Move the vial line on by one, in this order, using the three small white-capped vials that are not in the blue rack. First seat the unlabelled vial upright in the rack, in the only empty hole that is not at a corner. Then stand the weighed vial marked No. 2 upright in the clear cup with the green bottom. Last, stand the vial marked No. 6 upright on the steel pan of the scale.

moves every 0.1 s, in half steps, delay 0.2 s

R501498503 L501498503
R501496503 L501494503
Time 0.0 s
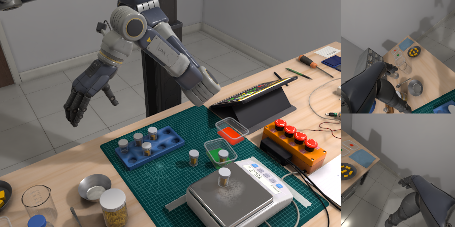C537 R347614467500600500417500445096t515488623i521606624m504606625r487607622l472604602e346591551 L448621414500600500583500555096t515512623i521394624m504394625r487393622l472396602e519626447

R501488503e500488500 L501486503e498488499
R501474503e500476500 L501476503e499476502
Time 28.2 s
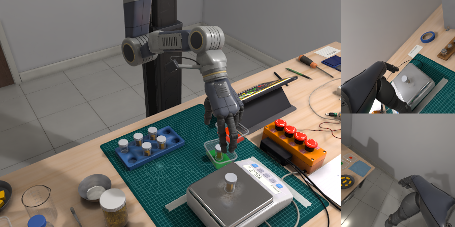C537 R347570467500600501417500445096t515488623i521606624m504606625r487607622l472604602e346548551 L525632405502600496466504594096t515512623i524398625m507394625r490459566l479461559e473614486

hold
L501500503
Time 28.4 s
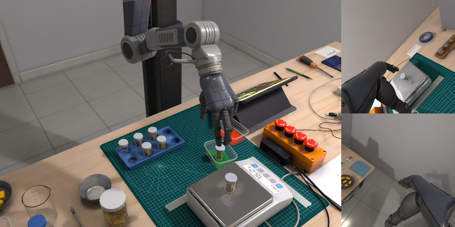C537 R347570467500600501417500445096t515488623i521606624m504606625r487607622l472604602e346548551 L524632408502600497466504594096t515512623i524398625m507394625r490459566l479461559e472614489

hold
hold
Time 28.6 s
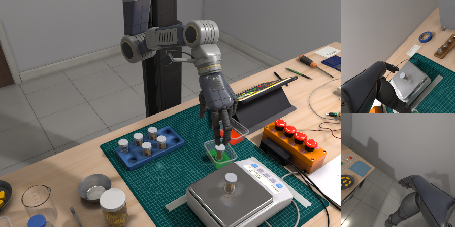C537 R347570466500600501417500445096t515488623i521606624m504606625r487607622l472604602e346548551 L524632408501600497466504594096t515512623i524398625m507394625r490459566l479461559e472614489

hold
hold
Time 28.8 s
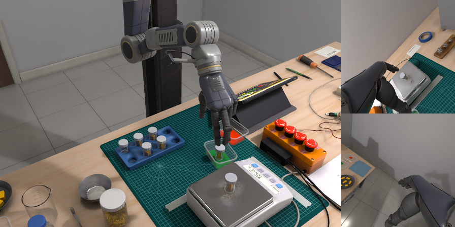C537 R347570467500600501417500445096t515488623i521606624m504606625r487607622l472604602e346548551 L524632408501600497466503594096t515512623i524398625m507394625r490459566l479461559e472614489

hold
hold
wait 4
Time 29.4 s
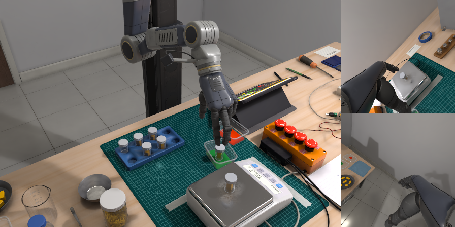C537 R347570467500600501417500445096t515488623i521606624m504606625r487607622l472604602e346548551 L524632408501600497466503594096t515512623i524398625m507394625r490459566l479461559e472614489

hold
hold
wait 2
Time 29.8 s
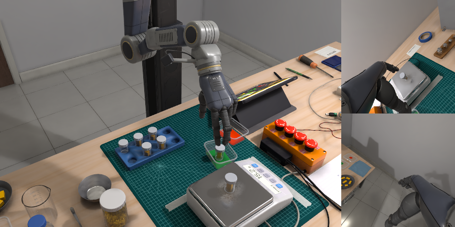C537 R347570467500600501417500445096t515488623i521606624m504606625r487607622l472604602e346548551 L524632408501600497466503594096t515512623i524397625m507394625r490459566l479461559e472614489

hold
hold
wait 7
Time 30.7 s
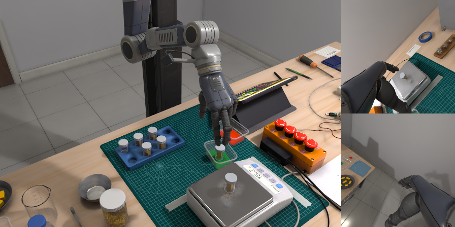C537 R347570467500600501417500445096t515488623i521606624m504606625r487607622l472604602e346548551 L524632408501600497466503594096t515512623i524397625m507394625r490459566l479461559e472614489

hold
hold
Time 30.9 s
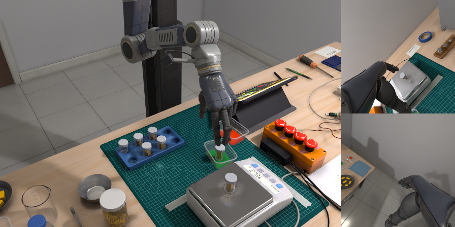C537 R347570467500600501417500445096t515488623i521606624m504606625r487607622l472604602e346548551 L524632408501600497466503594096t515512623i524397625m507394625r490459566l479461559e472614489

hold
hold
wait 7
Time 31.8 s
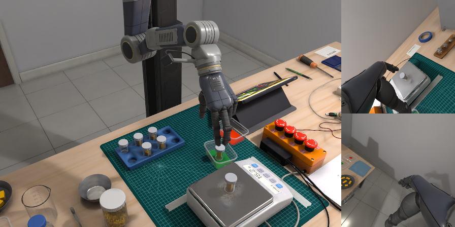C537 R347570467500600501417500445096t515488623i521606624m504606625r487607622l472604602e346548551 L524632408501600497466503594096t515512623i524397625m507394625r490459566l479461559e472614489

hold
hold
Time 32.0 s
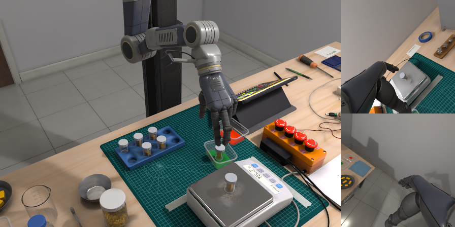C537 R347570467500600501417500445096t515488623i521606624m504606625r487607622l472604602e346548551 L524632408501600497466503594096t515512623i524397625m507394625r490459566l479461559e472614489

done
